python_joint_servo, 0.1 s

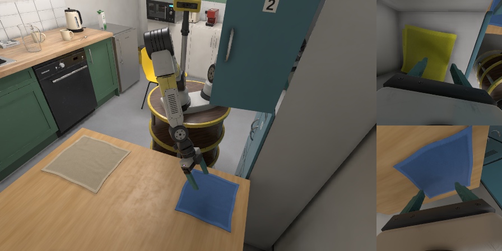R joints 30 34 11 123 77 11 -132, 591 -231 112, 43 29 -86, -55 83 0, 92. L joints -8 1 -2 101 -29 64 145, 555 244 480, 31 27 -91, -69 -60 -41, 70. Camera 1045 -583 873, -68 39 -62, 44 90 8
right.servo_j([0.528, 0.596, 0.196, 2.143, 1.341, 0.199, -2.308])
right.gripper.move(0.092)
left.servo_j([-0.134, 0.013, -0.041, 1.765, -0.506, 1.112, 2.522])
left.gripper.move(0.070)

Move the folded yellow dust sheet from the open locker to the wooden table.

right.servo_j([0.537, 0.700, 0.244, 2.090, 1.660, 0.158, -2.624])
right.gripper.move(0.089)
left.servo_j([-0.134, 0.013, -0.040, 1.766, -0.508, 1.110, 2.526])
